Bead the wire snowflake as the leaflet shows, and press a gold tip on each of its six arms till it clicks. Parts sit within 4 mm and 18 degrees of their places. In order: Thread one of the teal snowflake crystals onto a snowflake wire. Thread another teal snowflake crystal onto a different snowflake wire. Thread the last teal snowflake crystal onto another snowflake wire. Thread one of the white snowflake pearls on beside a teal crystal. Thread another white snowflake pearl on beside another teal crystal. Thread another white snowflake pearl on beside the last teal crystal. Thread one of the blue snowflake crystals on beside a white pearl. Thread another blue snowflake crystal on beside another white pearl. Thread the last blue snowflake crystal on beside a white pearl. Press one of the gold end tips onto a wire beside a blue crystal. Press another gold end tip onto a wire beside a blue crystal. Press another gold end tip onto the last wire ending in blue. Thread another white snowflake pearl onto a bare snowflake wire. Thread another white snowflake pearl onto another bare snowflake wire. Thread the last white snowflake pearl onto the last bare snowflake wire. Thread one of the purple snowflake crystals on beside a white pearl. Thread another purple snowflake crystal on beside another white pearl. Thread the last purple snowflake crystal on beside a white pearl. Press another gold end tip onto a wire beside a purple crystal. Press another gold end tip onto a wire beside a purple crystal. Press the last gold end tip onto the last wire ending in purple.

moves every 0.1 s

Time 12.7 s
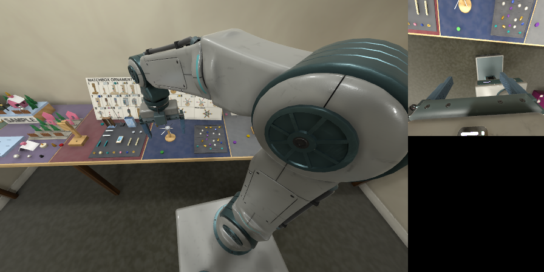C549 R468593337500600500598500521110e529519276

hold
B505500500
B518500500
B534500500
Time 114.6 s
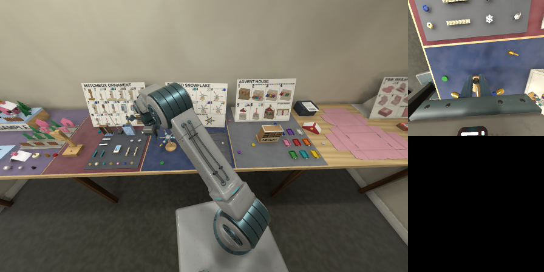C549 R430655384500600500495500600015e480553325

R507500501
R507500500
R510500500
R513500500
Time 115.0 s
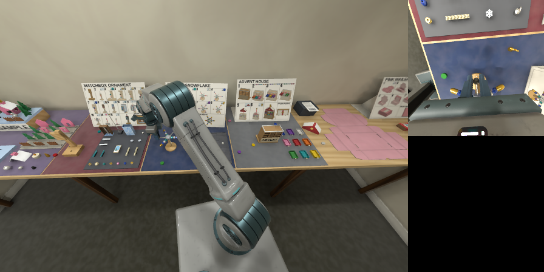C549 R434655384500600500495500600015e482552325

R515500501
R515500501
R513500500
R509499500
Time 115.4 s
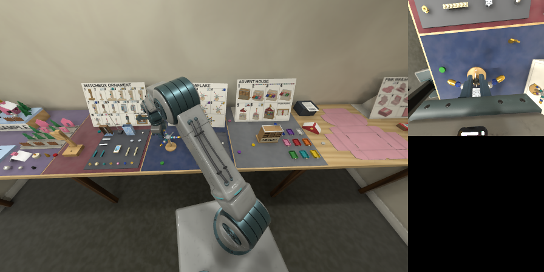C549 R440655384500600500495500600015e485549325

hold
hold
R500500500
hold
R500500500500501500506
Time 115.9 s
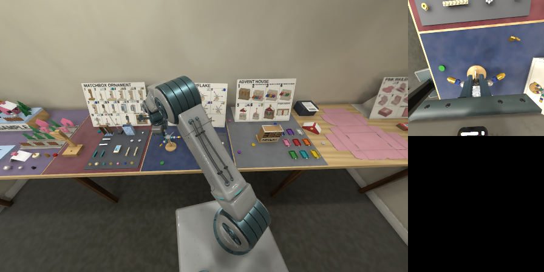C549 R441655384500600500496500600015e486549325

hold
hold
hold
R500498500
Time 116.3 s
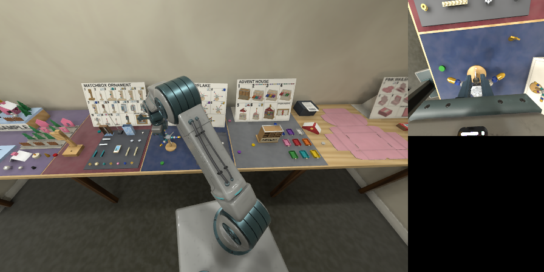C549 R441655384500600500496500600021e485549325

R500492500
R502485500
R512481501500503500500
R526481502500507500500
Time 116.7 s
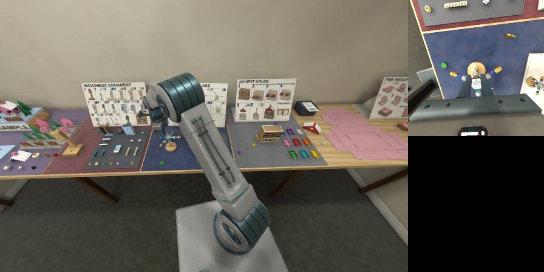C549 R444648384500600501499499600021e488546323

R543487504500512500500
R555496504500515500500
R561504505500517500500
R562508505500518499500e519490498
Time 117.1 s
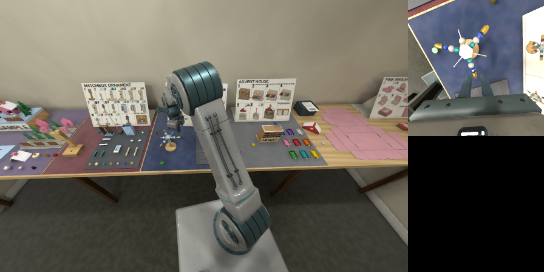C549 R467647386500600501522499598021e498539321

R562511505499518499500e517494501
R561513504499517500500e517496504
R561516505500518500500
R560517505500518500500
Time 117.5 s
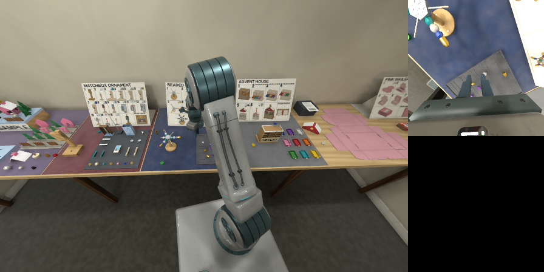C549 R493653389500600500547500588021e505537322

R560518504500518500500
R559519504500518500500
R557520504500518499500
R553521504500517499500
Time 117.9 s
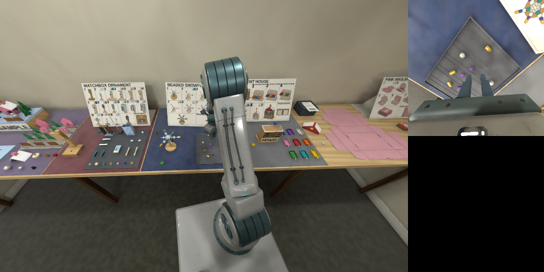C549 R518662390500600500569500573021e513539329

R544519504500516500500
R535516503500514500500
R523512502500510500500
R513508501500506499500
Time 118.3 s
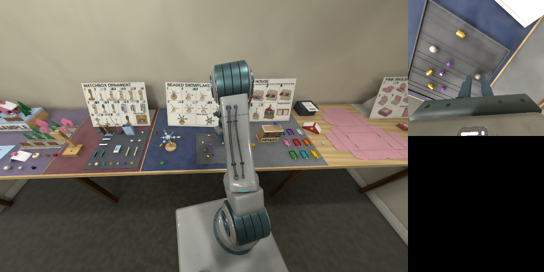C549 R531668391500600500581500559021e519543335

R506504500
hold
hold
hold
R500504500
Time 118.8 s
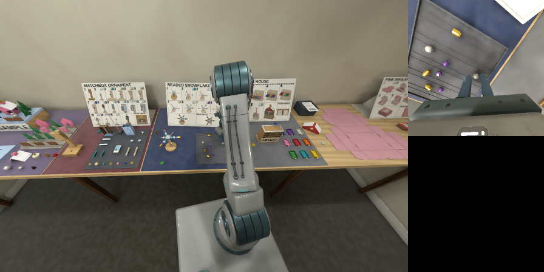C549 R532669392501600500581499558021e519543336

R500508499500499500500
R500512499
R499513500
R500511500
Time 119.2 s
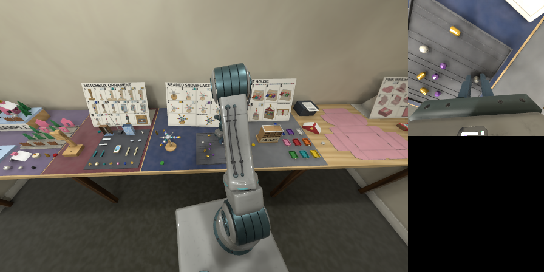C549 R532674391501600500581499559021e519546338

R500507500
R500503500
R500501500
hold
hold
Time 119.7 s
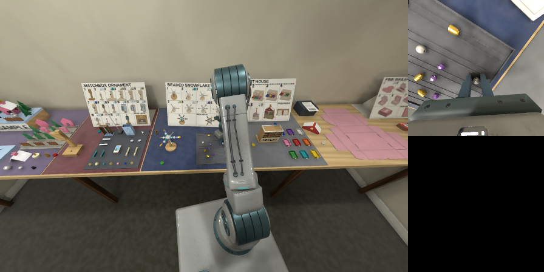C549 R532675391501600500581499559021e519547339

R500500500500500500491
hold
hold
hold
R500498500
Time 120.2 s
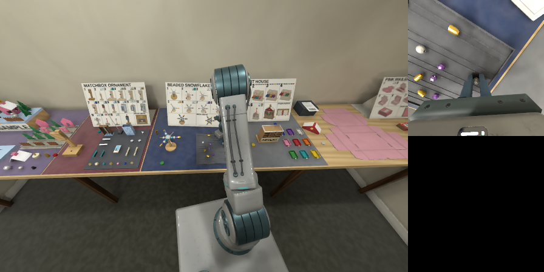C549 R532675391501600500581499559015e519547339

R500492500
R498485501
R489478504500504500500
R477474507500508500500
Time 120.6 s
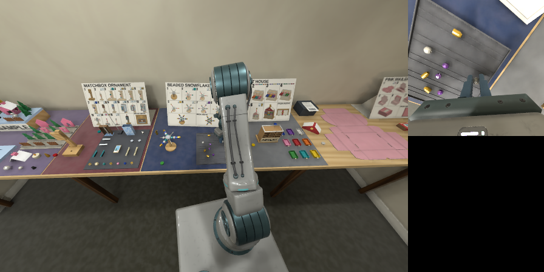C549 R530670392501600500582499557015e518544336

R461475512500514500500e472495487
R450479514500519500500e466501490
R443484516500522500500e464506493
R443488515500524501500e465510495
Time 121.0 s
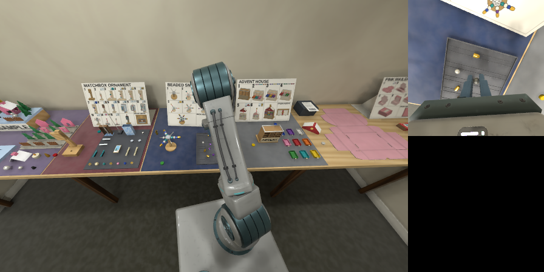C549 R511660398501600500594499534015e505544331

R442490514500524501500
R441491513500524500500
R440493512500523500500
R441495510500523500500
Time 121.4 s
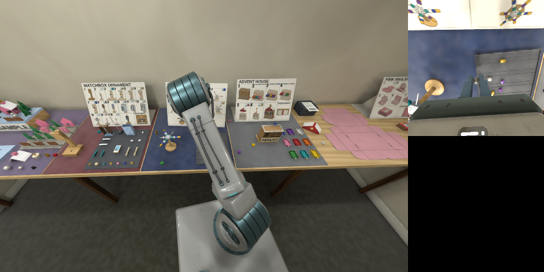C549 R485656403501600500600499500015e490550330

R443496506500524501500
R447496502500524501500
R456497497500521500500
R466499492500518500500
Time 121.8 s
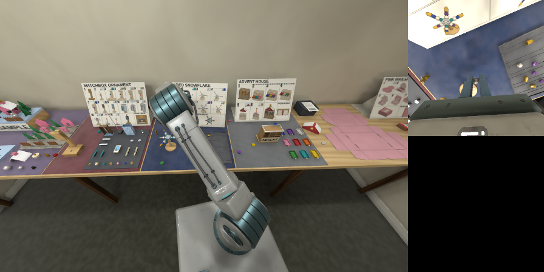C549 R463654404501600499594499467015e479556327

R479500490500513501500
R489499491500508501500
R496499495
R499500498501501500500
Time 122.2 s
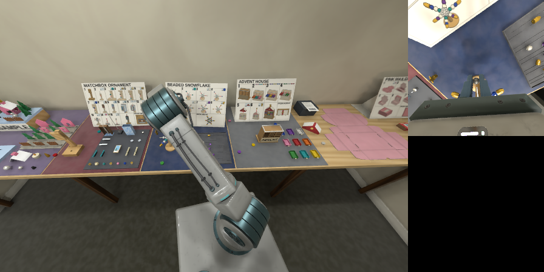C549 R456654400500600499589500454015e476557324

hold
R500500500500500500500
hold
hold
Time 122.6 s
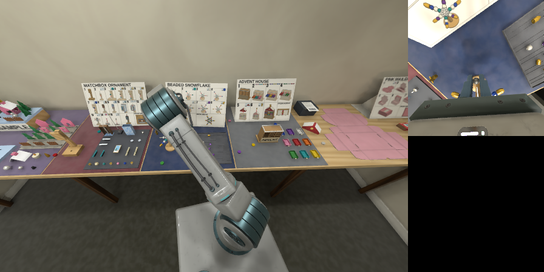C549 R456654400500600500589500454015e476557324

R499500497
R498500495
R497500494
R496500493
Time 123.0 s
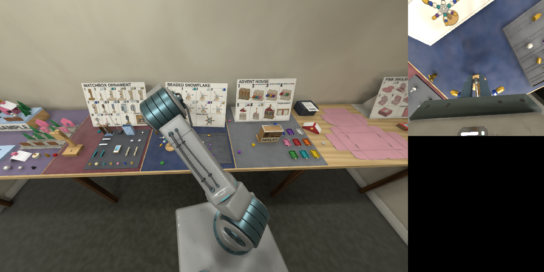C549 R456655399500600500589500454015e475556323

R495500492
R495499490
R494499488
R493500487
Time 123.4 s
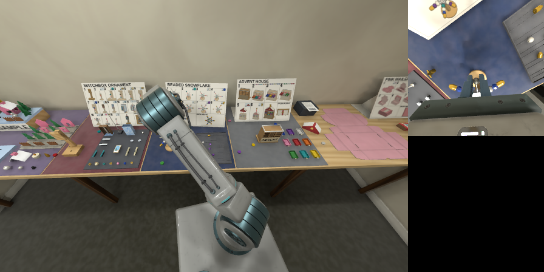C549 R453654394500600500589500454015e475554320

R494500489e494498491
R496500492
hold
R500500499
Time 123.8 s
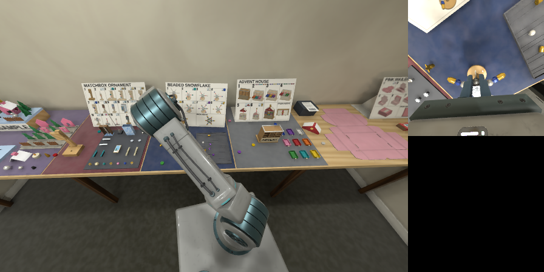C549 R452655391500600500589500454015e473553317

hold
hold
R500500500500500500506
hold
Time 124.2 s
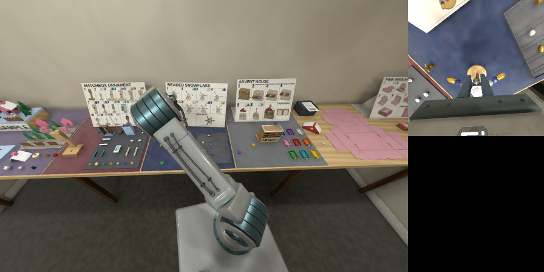C549 R452655391500600500589500454021e473553317

hold
hold
R501496502
R503490505
R510488507500503500500
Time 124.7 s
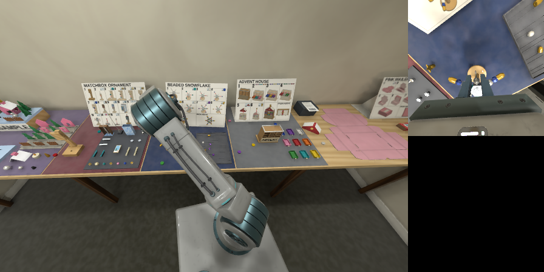C549 R452653392500600500589500454021e474553317

R521490507500508500500
R535497504500516500500
R548507501500524500500
R555516498500530500500
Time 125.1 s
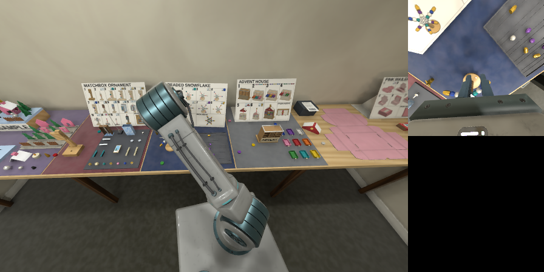C549 R466652394500600500576500435021e478550318

R556521497500533500500
R554523495500534500500
R551524495500534500500e503506511
R545522496500532500500
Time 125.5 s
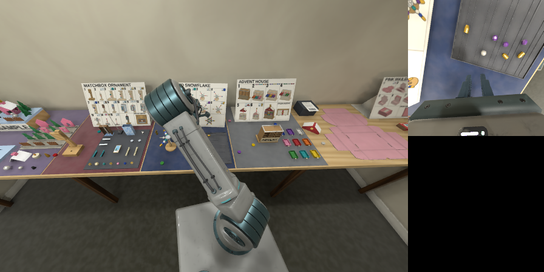C549 R489661392500600500536500407021e481550322

R536519496499529500500
R526515497500522500500
R517511499500514499500
R509506500500508499500
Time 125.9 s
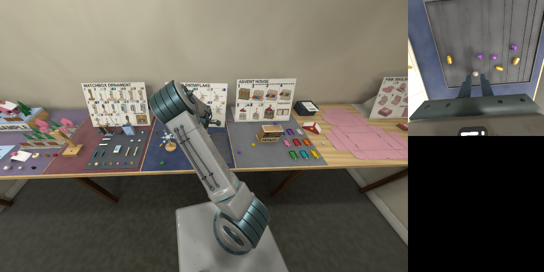C549 R501668391500600500503500400021e482553326

R504502500
hold
hold
hold
R500504500500499500500
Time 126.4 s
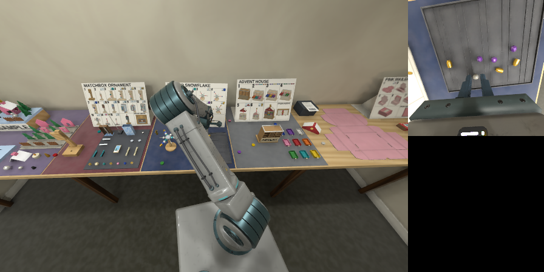C549 R502669391500600500500500400021e482554327

R500508501500497500500
R500512501
R500513500
R500510499
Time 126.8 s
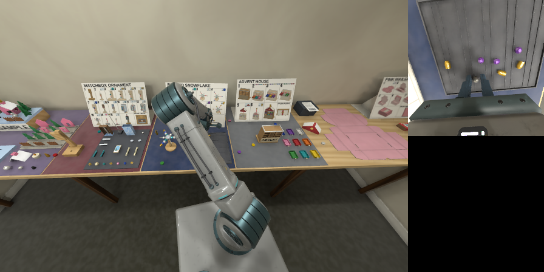C549 R502673391500600500503500400021e481556329

R500507500
hold
hold
hold
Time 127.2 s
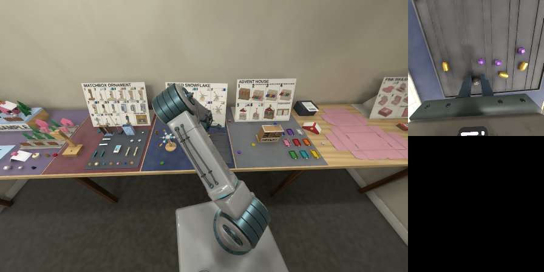C549 R502675391500600500503500400021e481557330

R500500500500500500491
hold
R500499500
R500493500
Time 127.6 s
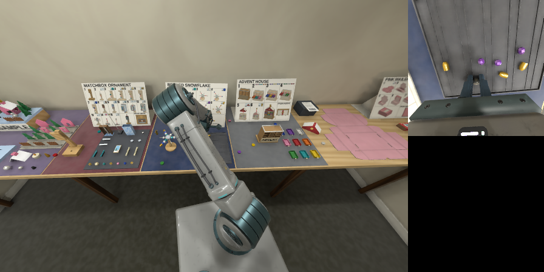C549 R502675392500600500503500400015e481557330

R498485499500501500500
R491478492500505500500
R481475484500510500500
R467476475500519500500
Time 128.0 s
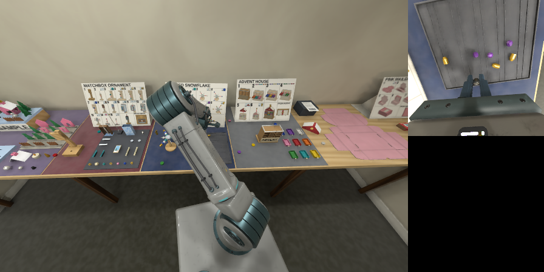C549 R497667388500600500495500400015e480552323

R458479470500526500500e476490457
R453482467500530500500e474494454
R452485468500532500500e475498455
R453487471499532501500e477502458
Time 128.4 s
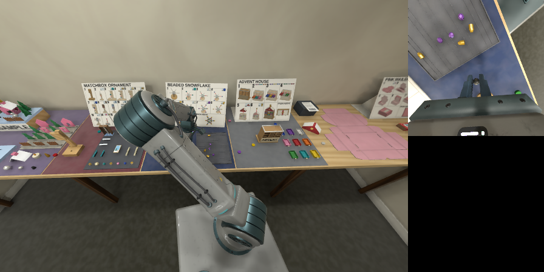C549 R478659375500600500454500411015e470548304

R454490475499532501500e479506463
R460492484500529500500
R467495493500525500500
R478497501500518500500
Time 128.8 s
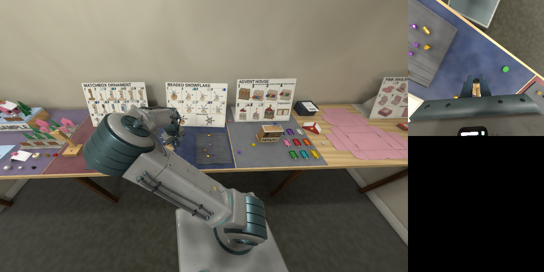C549 R461655367500600500422500438015e462552291

R488499505500511500500
R495500504500505500500
R498500502
hold
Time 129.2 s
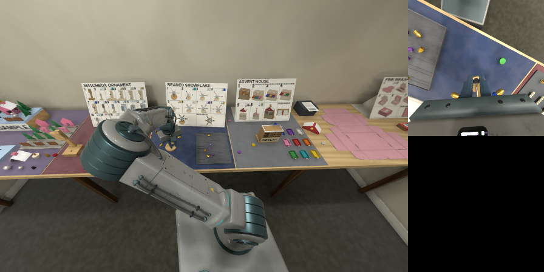C549 R458655369500600500416500446015e460554291

hold
R499499502
R497499505
R497499506
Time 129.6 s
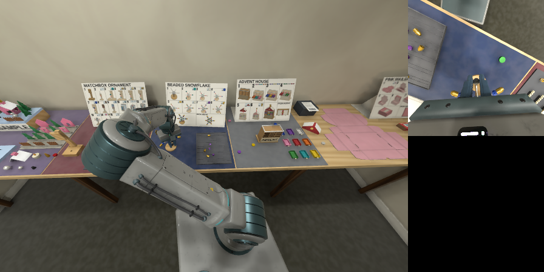C549 R457654370500600500416500446015e460555291

R497500506
R497500506
R496500507
R494500509
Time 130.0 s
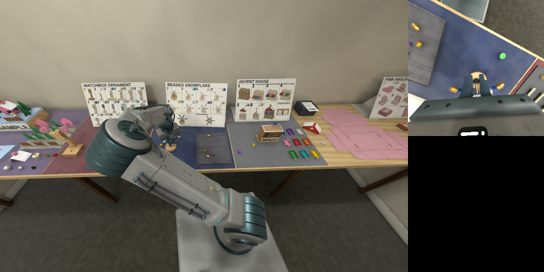C549 R455654373500600500416500446015e459556293

R494500510
R494500511500500501500
R494500510
R495500508
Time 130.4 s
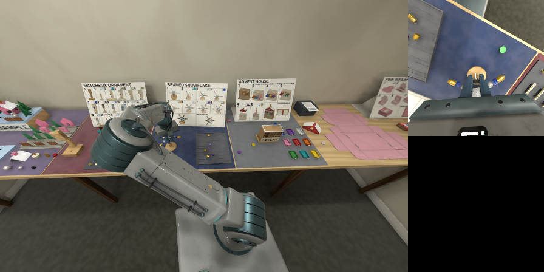C549 R453654377499600500416500446015e458558297

R497500505
hold
hold
hold
R499500500500500500514
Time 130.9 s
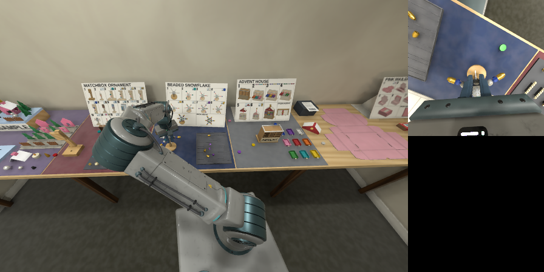C549 R452654378499600500416499446015e458559298

R500500500500500500506
hold
hold
R502497497
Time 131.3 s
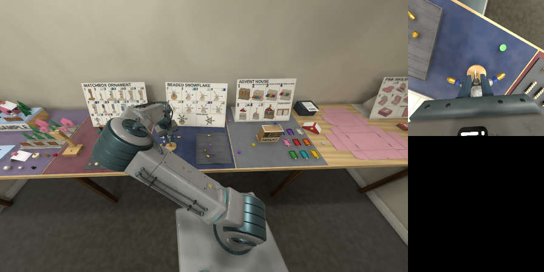C549 R452654378499600500416499446021e458559298

R505493492
R513490486500499500500
R523489482500495500500
R536492483500487500500e516478490
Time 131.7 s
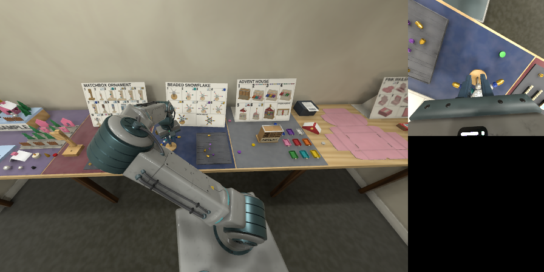C549 R458651373499600500417499444021e461553293

R549500487500478499500
R557508492500471499500
R560513495500466500500
R560516496500464500500
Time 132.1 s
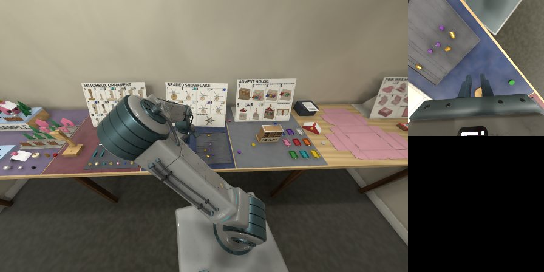C549 R480653369499600500446500416021e472544297

R558518498500464499500
R556519499500463499500
R553520499500463499500
R546519499500465500500
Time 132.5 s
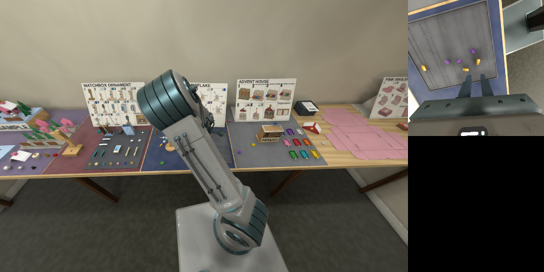C549 R504662368500600500497500400021e487539310

R537517499500469500500
R527514499500476499500
R517510498500484499500
R509506499500491500500
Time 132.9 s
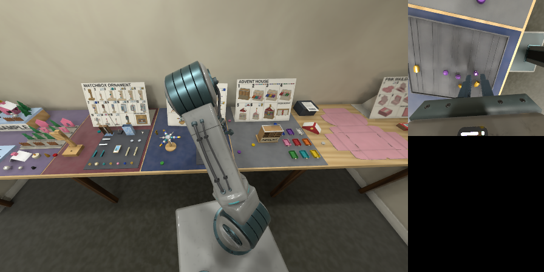C549 R516668368500600500533500406021e496539319

hold
hold
hold
R500500500
